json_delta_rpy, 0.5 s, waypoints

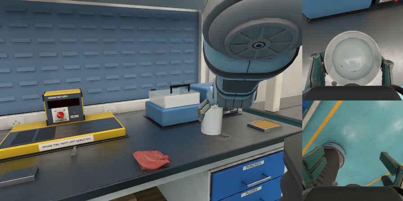R 522 -387 160, 0 0 -100, 0 -100 0, 120. L 654 302 96, 47 31 -83, 55 -84 0, 85. Camera -171 233 339, 90 37 -21, 37 -93 -4

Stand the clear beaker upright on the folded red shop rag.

{"right": {"position": {"x": -1.0, "y": -0.2, "z": 0.5}, "rotation": {"roll": 0.0, "pitch": -0.1, "yaw": 0.0}}, "left": {"position": {"x": -119.4, "y": 78.2, "z": 56.2}, "rotation": {"roll": 0.3, "pitch": -0.1, "yaw": 7.9}, "grip": 0.63}}
